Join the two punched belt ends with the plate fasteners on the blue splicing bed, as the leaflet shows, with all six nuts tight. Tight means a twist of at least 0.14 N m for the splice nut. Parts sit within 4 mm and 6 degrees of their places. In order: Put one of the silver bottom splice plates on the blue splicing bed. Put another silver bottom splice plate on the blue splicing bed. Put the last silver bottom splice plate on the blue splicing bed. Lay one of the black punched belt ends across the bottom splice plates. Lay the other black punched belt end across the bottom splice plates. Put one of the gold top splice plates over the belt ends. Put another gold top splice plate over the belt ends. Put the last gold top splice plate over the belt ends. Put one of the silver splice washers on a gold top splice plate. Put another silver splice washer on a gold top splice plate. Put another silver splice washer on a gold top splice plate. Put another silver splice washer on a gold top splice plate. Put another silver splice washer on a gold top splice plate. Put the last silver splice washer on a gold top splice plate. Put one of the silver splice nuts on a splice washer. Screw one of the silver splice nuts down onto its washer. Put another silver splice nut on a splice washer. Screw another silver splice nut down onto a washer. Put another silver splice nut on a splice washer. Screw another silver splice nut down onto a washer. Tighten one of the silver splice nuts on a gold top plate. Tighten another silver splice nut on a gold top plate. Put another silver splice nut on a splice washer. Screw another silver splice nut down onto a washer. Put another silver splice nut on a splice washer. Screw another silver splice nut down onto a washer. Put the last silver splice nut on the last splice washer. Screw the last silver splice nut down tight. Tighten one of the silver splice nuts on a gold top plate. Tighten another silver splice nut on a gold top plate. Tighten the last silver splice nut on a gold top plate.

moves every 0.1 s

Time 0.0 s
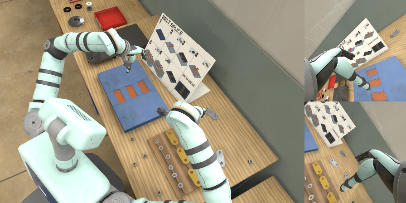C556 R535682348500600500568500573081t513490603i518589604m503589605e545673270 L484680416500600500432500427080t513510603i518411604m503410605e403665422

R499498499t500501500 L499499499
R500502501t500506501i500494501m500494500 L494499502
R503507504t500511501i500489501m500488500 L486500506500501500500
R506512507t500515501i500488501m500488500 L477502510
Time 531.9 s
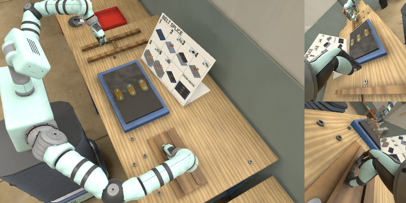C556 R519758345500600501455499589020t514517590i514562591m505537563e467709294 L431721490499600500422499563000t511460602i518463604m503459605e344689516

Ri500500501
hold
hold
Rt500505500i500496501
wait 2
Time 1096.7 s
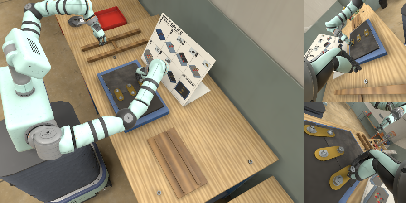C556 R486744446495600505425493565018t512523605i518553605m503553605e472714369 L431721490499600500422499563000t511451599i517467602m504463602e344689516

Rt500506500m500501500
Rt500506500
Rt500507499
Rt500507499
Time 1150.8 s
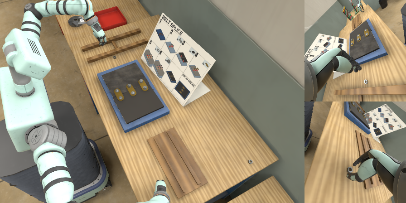C556 R508754305500600499516501599016t513520604i512559605m505537562e439685272 L431721490499600500422499563000t511451599i517467602m504463602e344689516

hold
R498498500500501500500
R499498500500507500500
R499498500500514500500
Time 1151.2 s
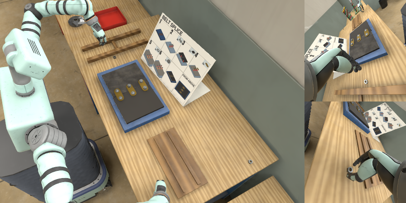C556 R508754304500600499520501598016t513520604i512559605m505537562e438686271 L431721490499600500422499563000t511451599i517467602m504463602e344689516

R498498500500517499500
R498498500500517499500
R499498500501517500500
R499498500501517500500
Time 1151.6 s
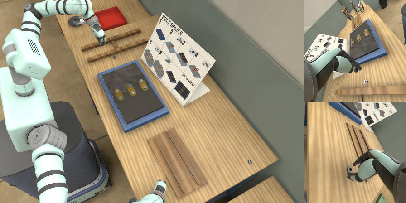C556 R508754304500600499545500589016t513520604i512559605m505537562e432689268 L431721490499600500422499563000t511451599i517467602m504463602e344689516

R499498500500516500500
R499499500500516500500
R498499500500517499500
R498498500500517499500
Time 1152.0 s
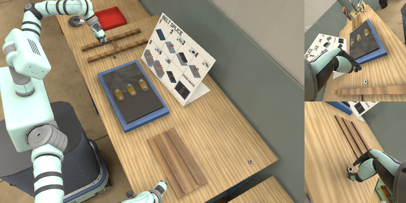C556 R508754304500600499567500575016t513520604i512559605m505537562e427688266 L431721490499600500422499563000t511451599i517467602m504463602e344689516

R499498500500517500500
R499499500500517500500
R499499500500516500500
R499499500500516500500
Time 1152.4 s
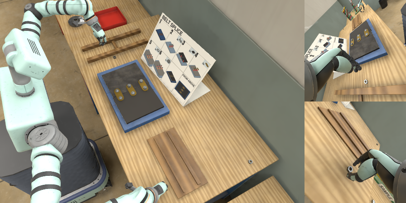C556 R508754304500600499582500558016t513520604i512559605m505537562e425686266 L431721490499600500422499563000t511451599i517467602m504463602e344689516

R499498500500517500500
R499498500500516499500
R499499500500510499500
hold
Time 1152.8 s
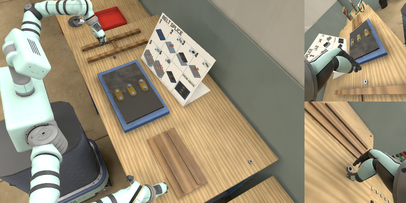C556 R508754304501600499593500536016t513520604i512559605m505537562e424684266 L431721490499600500422499563000t511451599i517467602m504463602e344689516

R499498500
hold
hold
R499500501
R500503502
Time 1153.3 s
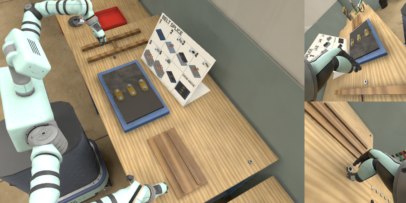C556 R508754305501600499593500536016t513520604i512559605m505537562e424684266 L431721490499600500422499563000t511451599i517467602m504463602e344689516

R500504501
R499503500
R499502500
R499501500
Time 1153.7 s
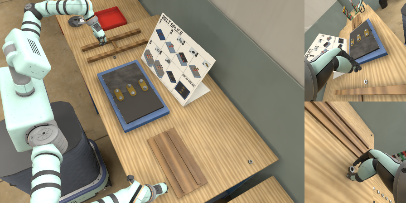C556 R508756305501600499593500536016t513520604i512559605m505537562e425683267 L431721490499600500422499563000t511451599i517467602m504463602e344689516

hold
R499500499t501503500i501498500
Rt501508499i501493499m500500498
Rt501513497i502488497m500500497
R499500500t501511498i501490498
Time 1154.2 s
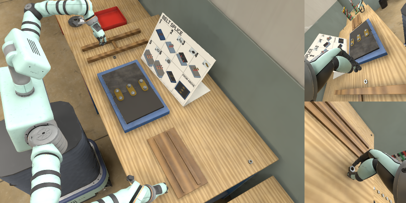C556 R508757305501600499593500536007t513525603i514553604m505537560e426683267 L431721490499600500422499563000t511451599i517467602m504463602e344689516

Rm500500497
Rt500502500i500499500
Rm500500497
Rt500503500i500497500
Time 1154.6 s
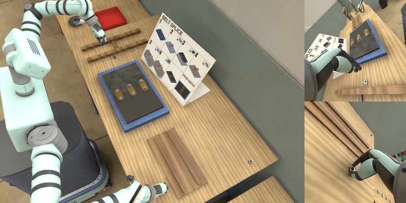C556 R508757305501600499593500536006t513526603i514553604m506537557e426683267 L431721490499600500422499563000t511451599i517467602m504463602e344689516

Rm500500497
hold
Rt501504499i500495499m500501498
R499498499
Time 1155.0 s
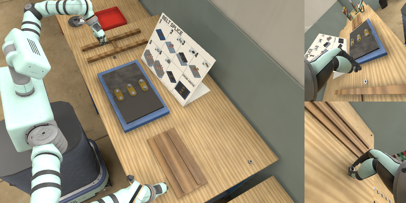C556 R508756305501600499593500536006t513527604i513553605m506537554e426683267 L431721490499600500422499563000t511451599i517467602m504463602e344689516

R499496499
R499492500
R499490501t500505499i501495499
hold
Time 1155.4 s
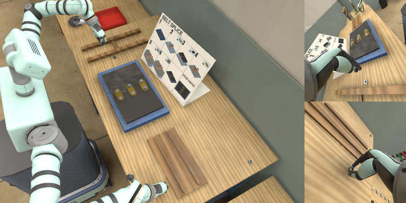C556 R508754305501600499593500536006t513526604i513552605m506538554e425683266 L431721490499600500422499563000t511451599i517467602m504463602e344689516

hold
R499498500
hold
R499497499
R499491499500499500500
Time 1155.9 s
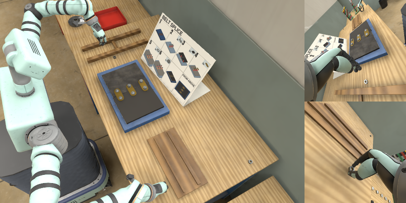C556 R508754305501600499593500536006t513527604i513552605m506538554e424683266 L431721490499600500422499563000t511451599i517467602m504463602e344689516

R499484500500497500500
R499477501500496500500
R499471502500495500500
R498468507501494500500e498504499
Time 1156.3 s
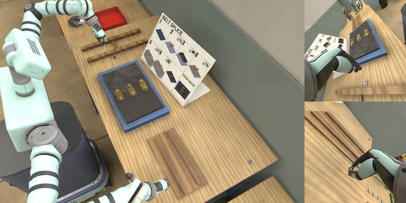C556 R508744305501600499591500541006t513527604i513552605m506538554e422683266 L431721490499600500422499563000t511451599i517467602m504463602e344689516

R496469516500493500500t501506499i501494498
R492479528500492500500
R488491538500493500500
R487497543500494500500
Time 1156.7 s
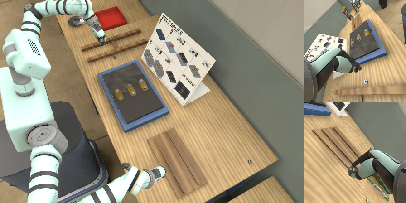C556 R505736315501600499587500550006t513527604i513552605m506538554e423683266 L431721490499600500422499563000t511451599i517467602m504463602e344689516

R488497544501494501500
R487498543501494501500
R486499542500494500500
R486499543500494500500
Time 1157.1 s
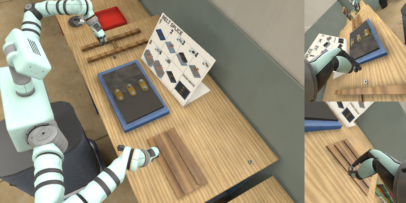C556 R499736336500600499581500558006t513527604i513552605m506538554e431681269 L431721490499600500422499563000t511451599i517467602m504463602e344689516

R487499543501494500500
R488498543501494500500
R488497543501494500500
R488497543501494500500
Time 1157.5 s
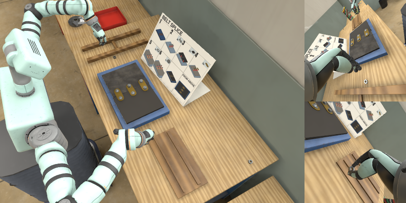C556 R494735356500600499576500565006t513527604i513552605m506538554e443680275 L431721490499600500422499563000t511451599i517467602m504463602e344689516

R488498543501494500500e532495524
R488499543500494500500e531493527
R487499542500494500500
R488500542501494500500
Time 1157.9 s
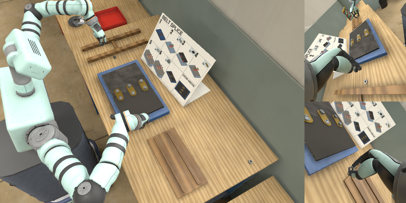C556 R489736375500600499569501572006t513527604i513552605m506538554e456678287 L431721490498600500422499563000t511451599i517467602m504463602e344690516

R490499543501494500500
R489499543501494500500
R487499543501494499500
R488499542501494499500
